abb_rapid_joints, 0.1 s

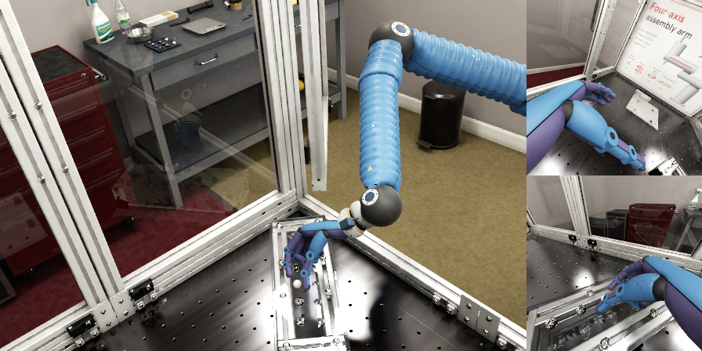R joints -45 136 45 100 55 -72 161, 908 -390 109, 68 9 -73, 13 -99 0, 20, tips 16 16 144, 15 65 142, 7 36 80, -9 32 71. L joints 70 12 -24 118 11 -104 105, 786 66 339, 66 -63 -40, -67 -74 6, 116, tips 15 27 139, 23 -111 142, 6 -111 142, -11 -111 137. Torso joints 230. Camera 1356 203 909, -45 -68 -58, -78 61 -11
T_ROB_R: MoveAbsJ [-45.3,136.4,44.7,100.4,54.8,-72.1,161.0], vmax, fine, tool0;
T_ROB_R: g_MoveTo 19.9;
T_ROB_R: Set_thumb [16.5,15.7,144.4];
T_ROB_R: Set_index [15.2,65.4,142.0];
T_ROB_R: Set_middle [6.6,35.9,79.6];
T_ROB_R: Set_ring [-8.9,31.7,70.7];
T_ROB_L: MoveAbsJ [70.0,12.5,-23.6,118.2,11.3,-103.9,105.1], vmax, fine, tool0;
T_ROB_L: g_MoveTo 116.2;
T_ROB_L: Set_thumb [15.1,26.8,138.8];
T_ROB_L: Set_index [23.1,-110.9,142.2];
T_ROB_L: Set_middle [6.0,-110.8,142.1];
T_ROB_L: Set_ring [-10.5,-111.5,137.5];
Set_torso [229.6];

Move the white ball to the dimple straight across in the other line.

T_ROB_R: MoveAbsJ [-45.7,136.4,44.6,100.3,54.3,-71.9,161.5], vmax, fine, tool0;
T_ROB_R: g_MoveTo 17.8;
T_ROB_R: Set_thumb [14.9,16.1,144.1];
T_ROB_R: Set_index [15.2,65.6,142.0];
T_ROB_R: Set_middle [7.0,34.3,80.0];
T_ROB_R: Set_ring [-8.4,31.5,70.7];
